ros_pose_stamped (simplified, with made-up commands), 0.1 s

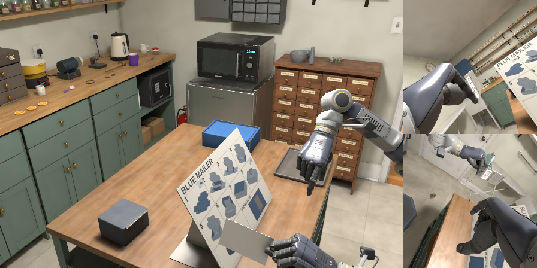R 460 -185 1121, 1 4 -100, 8 100 4, 51, tips 15 1 125, 15 92 125, 6 44 74, -10 41 66, -22 39 60. L 473 111 1105, 86 9 -50, -50 -5 -87, 0, tips 12 -61 114, 22 -24 111, 6 -48 64, -10 -43 56, -22 -42 51. Base. Camera 290 661 1685, 49 -75 -45, -84 -54 -2
right_pose: {position: {x: 0.4605, y: -0.1853, z: 1.1210}, orientation: {x: 0.041, y: 0.999, z: 0.019, w: 0.002}}
right_gripper: {position: 0.0513}
right_thumb: {thumb_x: 0.0148, thumb_y: 0.0013, thumb_z: 0.1247}
right_index: {index_x: 0.0148, index_y: 0.0916, index_z: 0.1253}
right_middle: {middle_x: 0.0063, middle_y: 0.0437, middle_z: 0.0740}
right_ring: {ring_x: -0.0097, ring_y: 0.0405, ring_z: 0.0662}
right_little: {little_x: -0.0216, little_y: 0.0392, little_z: 0.0600}
left_pose: {position: {x: 0.4732, y: 0.1111, z: 1.1052}, orientation: {x: -0.643, y: 0.580, z: -0.336, w: 0.372}}
left_gripper: {position: 0.0000}
left_thumb: {thumb_x: 0.0119, thumb_y: -0.0614, thumb_z: 0.1145}
left_index: {index_x: 0.0221, index_y: -0.0240, index_z: 0.1112}
left_middle: {middle_x: 0.0058, middle_y: -0.0485, middle_z: 0.0643}
left_ring: {ring_x: -0.0102, ring_y: -0.0431, ring_z: 0.0562}
left_little: {little_x: -0.0220, little_y: -0.0421, little_z: 0.0510}
base: {forward: 0.0000, left: 0.0000, turn_left: 0.000}

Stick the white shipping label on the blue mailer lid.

right_pose: {position: {x: 0.4604, y: -0.1855, z: 1.1210}, orientation: {x: 0.041, y: 0.999, z: 0.020, w: 0.002}}
right_gripper: {position: 0.0511}
right_thumb: {thumb_x: 0.0150, thumb_y: 0.0019, thumb_z: 0.1248}
right_index: {index_x: 0.0144, index_y: 0.0915, index_z: 0.1252}
right_middle: {middle_x: 0.0063, middle_y: 0.0437, middle_z: 0.0737}
right_ring: {ring_x: -0.0097, ring_y: 0.0405, ring_z: 0.0663}
right_little: {little_x: -0.0214, little_y: 0.0392, little_z: 0.0601}
left_pose: {position: {x: 0.4731, y: 0.1109, z: 1.1053}, orientation: {x: -0.642, y: 0.580, z: -0.336, w: 0.372}}
left_thumb: {thumb_x: 0.0185, thumb_y: -0.0767, thumb_z: 0.1046}
left_index: {index_x: 0.0239, index_y: -0.0168, index_z: 0.1050}
left_middle: {middle_x: 0.0065, middle_y: -0.0456, middle_z: 0.0638}
left_ring: {ring_x: -0.0108, ring_y: -0.0426, ring_z: 0.0560}
left_little: {little_x: -0.0213, little_y: -0.0413, little_z: 0.0515}
base: {forward: 0.0027, left: -0.0492, turn_left: -0.001}
